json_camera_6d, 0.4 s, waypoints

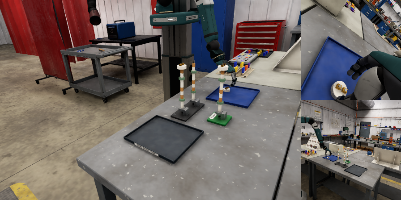R 458 -101 1147, 8 91 41, 50 32 -80, 51, tips 15 14 124, 21 80 126, 5 80 125. Base. Camera 473, -8 -91 -42
{"arm": {"position": [0.458, -0.101, 1.147], "rotation": [0.863, -0.269, 0.428, 0.499, 0.323, -0.804], "gripper": 0.051, "thumb": [0.015, 0.014, 0.124], "index": [0.021, 0.080, 0.126], "middle": [0.005, 0.080, 0.125]}, "base": [0.000, 0.000, 0.000]}

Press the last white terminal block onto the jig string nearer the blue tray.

{"arm": {"position": [0.461, -0.072, 1.159], "rotation": [0.863, -0.269, 0.428, 0.499, 0.321, -0.805], "gripper": 0.048, "thumb": [0.015, 0.015, 0.125], "index": [0.021, 0.078, 0.125], "middle": [0.005, 0.078, 0.125]}, "base": [0.000, 0.000, 0.000]}
